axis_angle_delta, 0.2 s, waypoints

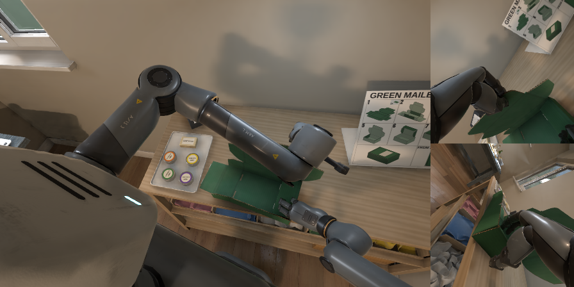R 405 -145 838, 48 24 -84, -2 96 26, 69, tips 17 4 124, 28 91 125, 6 89 125, -13 40 67. L 510 -93 1049, -1 26 -97, -100 1 1, 0, tips 17 -38 123, 24 -51 124, 6 -51 124, -14 -43 56. Base. Camera 112 -113 1649, 45 36 -82, 44 -89 -15

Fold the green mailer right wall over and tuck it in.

right position: 0.1 -0.1 -0.2; rotation: -0.58 0.33 -0.75 0.2; gripper: 6.6; thumb: 0.0 0.0 0.0; index: -0.1 -0.7 0.0; middle: 0.0 -0.1 0.0; ring: 0.0 0.0 0.0
left position: 0.0 0.0 -0.2; rotation: 0.28 0.95 0.11 0.2; thumb: 0.7 -3.7 -2.0; index: -0.2 2.3 -1.2; middle: 0.0 1.6 -0.9; ring: 0.0 0.0 0.0
